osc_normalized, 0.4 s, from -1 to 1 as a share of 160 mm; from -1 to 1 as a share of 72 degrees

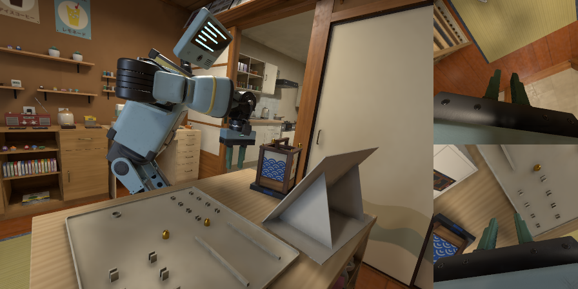R 359 -450 167, 0 1 -100, -93 -36 0, 32. L 380 434 239, 0 0 -100, -1 100 0, 20. Base. Camera 265 -1092 360, 4 98 -19, 100 -2 9

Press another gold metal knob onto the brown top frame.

[-0.324, -0.442, -0.326, 0.002, 0.000, 0.045, 0.42, 0.000, 0.000, 0.000, 0.000, 0.000, 0.000, 0.64, 0.000, 0.000, 0.000]
